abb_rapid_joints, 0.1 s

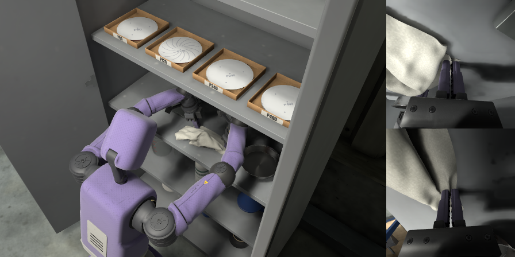R joints 112 16 -97 43 -70 81 -48, 545 -81 15, 8 25 -96, 96 -28 1, 3. L joints 109 13 -88 37 101 -84 -46, 553 76 16, 10 -26 -96, 94 34 0, 3. Torso joints 130. Camera -225 -531 1110, 51 42 -75, 63 -78 0
T_ROB_R: MoveAbsJ [112.3,15.8,-97.4,43.0,-70.3,80.9,-47.9], vmax, fine, tool0;
T_ROB_R: g_MoveTo 2.8;
T_ROB_L: MoveAbsJ [108.8,12.7,-87.6,37.2,101.0,-83.7,-45.6], vmax, fine, tool0;
T_ROB_L: g_MoveTo 2.6;
Set_torso [130.4];

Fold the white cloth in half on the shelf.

T_ROB_R: MoveAbsJ [112.6,16.0,-97.6,43.9,-70.7,80.6,-47.6], vmax, fine, tool0;
T_ROB_R: g_MoveTo 5.9;
T_ROB_L: MoveAbsJ [109.0,13.9,-87.7,40.1,100.5,-83.1,-44.3], vmax, fine, tool0;
T_ROB_L: g_MoveTo 0.8;
